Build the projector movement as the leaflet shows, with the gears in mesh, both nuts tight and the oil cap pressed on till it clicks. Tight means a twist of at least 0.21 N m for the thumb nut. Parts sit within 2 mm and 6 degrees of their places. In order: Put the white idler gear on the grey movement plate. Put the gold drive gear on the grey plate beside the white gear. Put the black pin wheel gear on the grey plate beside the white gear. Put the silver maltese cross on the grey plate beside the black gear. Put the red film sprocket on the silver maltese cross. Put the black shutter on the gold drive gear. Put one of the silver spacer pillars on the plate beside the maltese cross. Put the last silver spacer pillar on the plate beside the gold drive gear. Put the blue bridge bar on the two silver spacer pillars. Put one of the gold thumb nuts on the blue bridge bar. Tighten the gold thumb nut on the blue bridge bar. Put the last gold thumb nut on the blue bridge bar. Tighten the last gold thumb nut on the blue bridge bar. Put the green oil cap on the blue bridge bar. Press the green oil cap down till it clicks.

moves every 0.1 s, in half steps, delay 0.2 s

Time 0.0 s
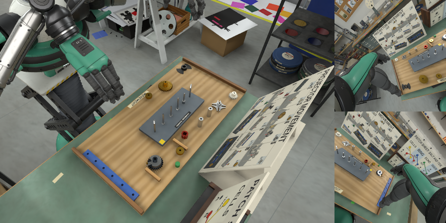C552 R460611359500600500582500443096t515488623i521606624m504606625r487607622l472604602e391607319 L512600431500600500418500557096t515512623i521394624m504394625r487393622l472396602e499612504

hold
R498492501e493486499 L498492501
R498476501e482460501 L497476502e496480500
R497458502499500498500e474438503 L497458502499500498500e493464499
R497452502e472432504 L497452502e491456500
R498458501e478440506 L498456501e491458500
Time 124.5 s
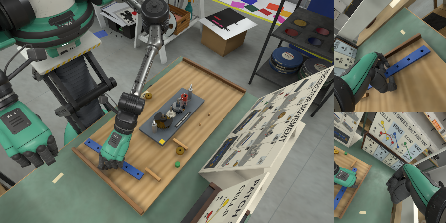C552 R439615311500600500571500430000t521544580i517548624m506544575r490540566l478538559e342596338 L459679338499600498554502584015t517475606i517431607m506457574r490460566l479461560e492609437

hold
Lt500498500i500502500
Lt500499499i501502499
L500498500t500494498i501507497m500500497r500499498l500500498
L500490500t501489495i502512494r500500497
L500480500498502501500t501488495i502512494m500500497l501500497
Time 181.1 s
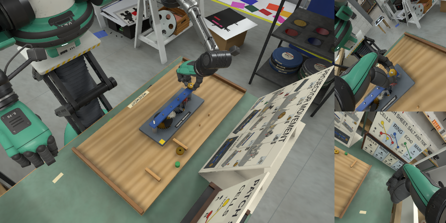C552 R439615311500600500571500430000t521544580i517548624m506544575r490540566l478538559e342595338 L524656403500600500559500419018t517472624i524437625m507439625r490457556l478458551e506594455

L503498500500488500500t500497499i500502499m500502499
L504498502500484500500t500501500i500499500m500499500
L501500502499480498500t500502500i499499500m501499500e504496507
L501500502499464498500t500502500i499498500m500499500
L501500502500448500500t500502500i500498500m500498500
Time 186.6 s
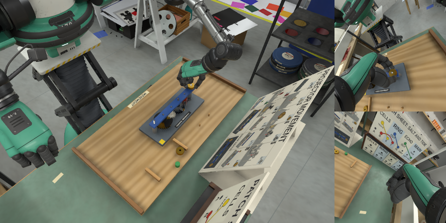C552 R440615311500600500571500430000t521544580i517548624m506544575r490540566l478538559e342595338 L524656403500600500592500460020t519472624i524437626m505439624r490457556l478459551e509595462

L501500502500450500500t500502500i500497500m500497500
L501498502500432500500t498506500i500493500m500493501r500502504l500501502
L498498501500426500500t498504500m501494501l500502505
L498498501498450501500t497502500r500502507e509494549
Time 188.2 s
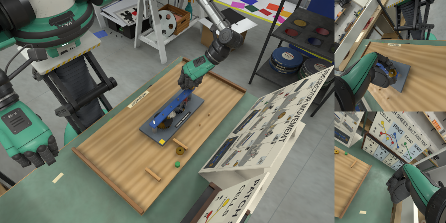C552 R440615311500600500571500430000t521544580i517548624m506544575r490540566l478538559e342595338 L524656403500600500598500518023t515474625i525437626m506436626r490459566l478461560e512594476

Lt503472491i497513495m500509495r500500497l501500497
Lt504465486i497518493m499514493
Lt503468487r500500497l501500497
L500498500500508500500t503468487i496520492m500515493r500500497l500500498
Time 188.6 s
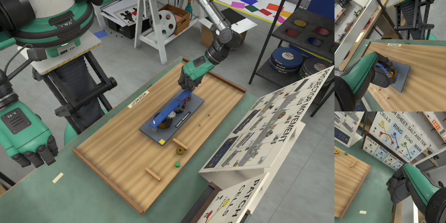C552 R439615311500600500571500430000t521544580i517548624m506544575r490540566l478538559e342595338 L524656403500600500598500519020t515472625i524438626m506437625r490459565l479461559e512594476

L500498500500516500500l500500498
L499498498500518500500t502468487r500500497l500500498
L500498500500518500500
L501498502499520498500i497521492m499514494r500499497l500499498
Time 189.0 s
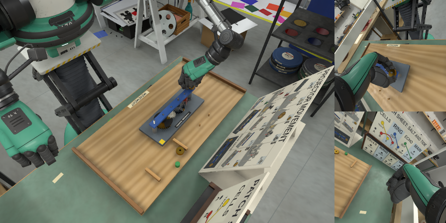C552 R440615311500600500571500430000t521544580i517548624m506544575r490540566l478538559e342595338 L524656403499600500599501513019t517472624i524437626m506438625r490460561l479460555e512595475

L501500502499518498500
L501500502500518500500t498468487r500499498l500499498
L500498500500518500500
L500498500500518500500t497468487r499499498l500499498
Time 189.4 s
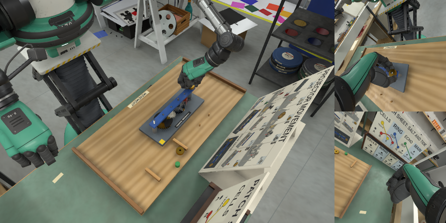C552 R439615311500600500571500430000t521544580i517548624m506544575r490540566l478538559e342595338 L524656403500600500600500500019t519472625i523437626m506438625r490459558l479460553e511595472

L502500499500516500500
L502500499502516499500
L500498500502518499500
L500498500500518500500
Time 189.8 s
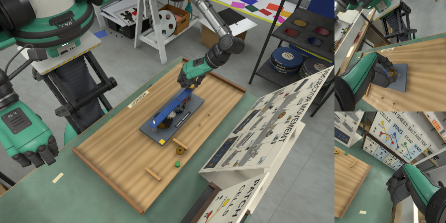C552 R440615311500600500571500430000t521544580i517548624m506544575r490540566l478538559e342595338 L524656403499600500599501488018t517471624i523437626m506438625r490458556l478459551e511595468

L500500500500518500500
L500498500500518500500
L501498502500518500500t497468487m500512494r500499500e494492484
L501498502500518500500
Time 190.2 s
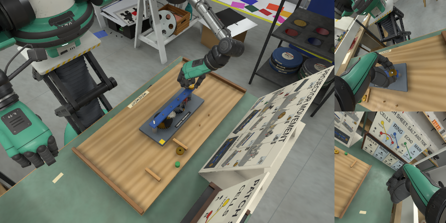C552 R440615311500600500571500430000t521544580i517548624m506544575r490540566l478538559e342595338 L524656403500600500597501476018t517471624i523437626m506439625r490458556l478458551e510596465

L501498502502518499500
L501498502502518499500t495468487
L501500502500516500500
L501500502499512498500
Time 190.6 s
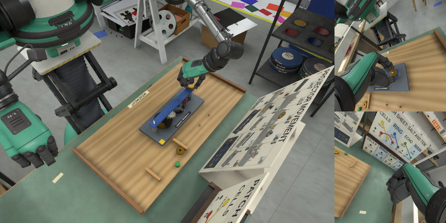C552 R439615311500600500571500430000t521544580i517548624m506544575r490540566l478538559e342595338 L524656403500600500594501465018t518471624i523437626m505439625r490457556l478458551e509595462

hold
Lt493468487m500511495
hold
L501498502500500500500t495476491i498517494m500508496
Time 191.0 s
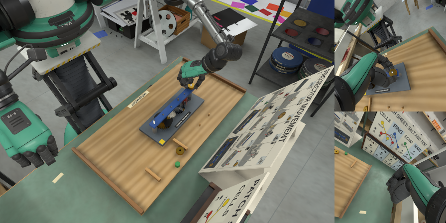C552 R439615311500600500571500430000t521544580i517548624m506544575r490540566l478538559e342595338 L524656403500600500591500458018t518471624i523436627m505439624r490457556l478458551e508595461

L501498502500496500500t498492498i500506499m501503499
L501498502500490500500t500501500i500499500m501500500
L501500502500486500500t500502500m500499500
L501500502500480500500t500502500i499498500m500498500
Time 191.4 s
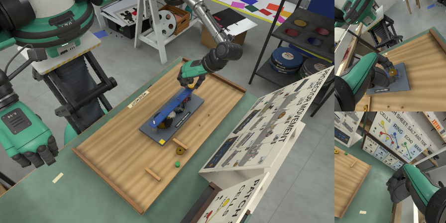C552 R440615311500600500571500430000t521544580i517548624m506544575r490540566l478538559e342595338 L524656403500600500592500460019t518472625i524436627m505439625r490457556l478458551e508595461

L501500502500466500500t500502500i499498500m500498500
L500500503500450500500t499505500i499494499m500494500r500501501l500501501
L500500503500432500500t498505500i500493499m501491500r500503503e517494561
L500500500500426500500t498503500i501495499r500502506l501502505
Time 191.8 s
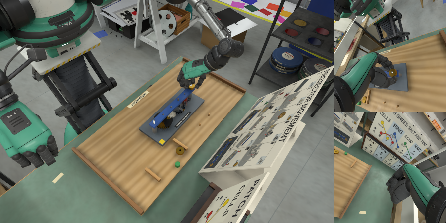C552 R439615311500600500571500430000t521544580i517548624m506544575r490540566l478538559e342595338 L524656403500600501598500480025t518475625i523433627m505436625r490457556l478458551e510595464

L500498500498450501500t498501500i501499499m501497500r500501504l501501504
L498498501498480501500r500500503
Lr500500502l500500502
Lr500500502
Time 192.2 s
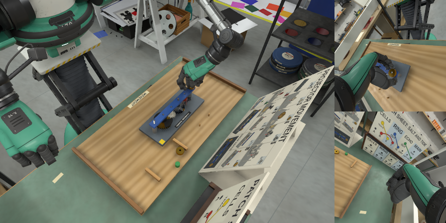C552 R440615311500600500571500430000t521544580i517548624m506544575r490540566l478538559e342595338 L524656403500600500598500520035t516478625i523428625m506428625r490460561l479460555e512595476

Lt499496500i500502500m500502500r500500504l500501504
L500498500t499494500i500504500m500504500
Lm500504500
Lt500495500i500504500m500504500
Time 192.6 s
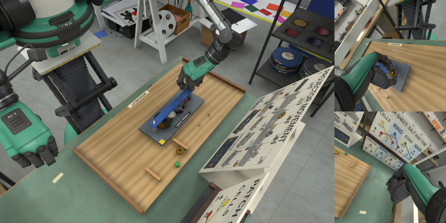C552 R440615311500600500571500430000t521544580i517548624m506544575r490540566l478538559e342595338 L524656403499600500598500520032t515477625i523429625m506430625r490460565l478461558e512595477

Lt500500499i500504500m500505500
Li500504500
Li500504500m500505500
Li500499500m499500500
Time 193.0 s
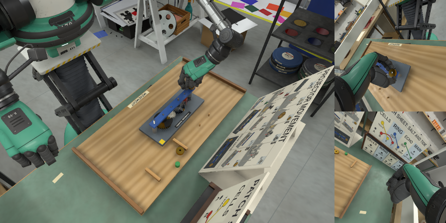C552 R440615311500600500571500430000t521544580i517548624m506544575r490540566l478538559e342595338 L524656403499600500598500520024t515474624i523434625m506435625r490460566l478461560e512595477

Lt501487498i499504499m500504498r500500499l501499499
Lt503475493i499510497m500509496r500500497l501499497
Lt504468488i498515495m500514493
Lr500500497l501500497
L496500501t503470488i498516494m499516493r500500497l501500498
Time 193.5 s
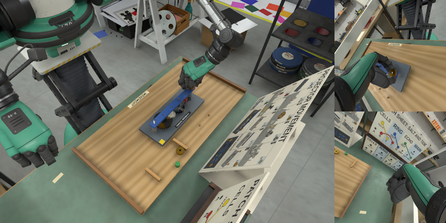C552 R440615311500600500571500430000t521544580i517548624m506544575r490540566l478538559e342595338 L524656403500600500598500520020t515472624i523436625m506437625r490460565l479461558e512595477

Ll500500498
L497500503500502500500r500500497l500500498
L498500501500508500500i497514495l500500498
L498500501500516500500r500499497l500499498
L497500503500520500500
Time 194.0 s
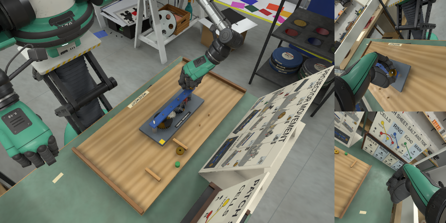C552 R440615311500600500571500430000t521544580i517548624m506544575r490540566l478538559e342595338 L524656403500600500598500520019t516471624i525437625m507438625r490460561l479460555e512595477

L497500503500520500500
L497500503502518499500t500469487i498515495m499514494r500499498l500499498
L498500504502518499500
L498500504500518500500
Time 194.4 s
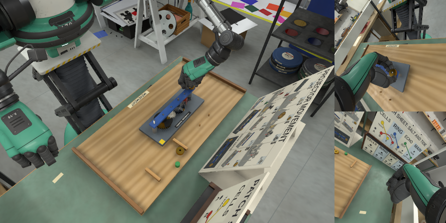C552 R440615311500600500571500430000t521544580i517548624m506544575r490540566l478538559e342595338 L524656403499600500600501509019t518472624i524437625m506439625r490459558l479459553e512595474

L498500504500518500500r499499499
L497500503500518500500e496492483
L498500504502518499500t498469487m501512494r500498499
L498498504502518499500
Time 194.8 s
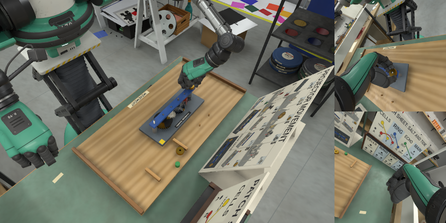C552 R440615311500600500571500430000t521544580i517548624m506544575r490540566l478538559e342595338 L524656403500600500600500497018t518471624i524436625m505439625r490458556l478459551e511595471

L499500506501518502500
L499498506501518502500
L499498508502520499500
L499498508502520499500i497517494m500510495
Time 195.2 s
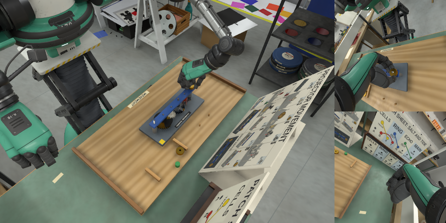C552 R440615311500600500571500430000t521544580i517548624m506544575r490540566l478538559e342595338 L524656402500600500599500485018t516471624i524436625m506440624r490457555l478459551e510595467

L499498508502518499500
L499498508500518500500
L500498510502518499500
L503498510502518499500t507473489i498518493m499507496
